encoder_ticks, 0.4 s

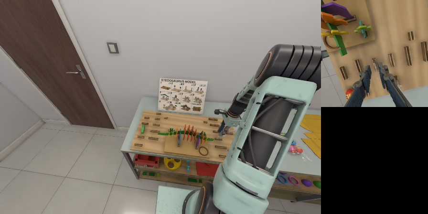R joints 23 36 -4 105 4 39 -118, 471 -215 109, 1 0 -100, 100 -2 1, 22. Torso joints 353. Base. Camera 2 145 735, 73 9 -68, 12 -99 0
2307,2461,2000,3239,2095,2488,704,22,353,0,0,2048

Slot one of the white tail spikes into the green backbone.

2307,2498,2000,3243,2104,2446,697,22,353,0,0,2048
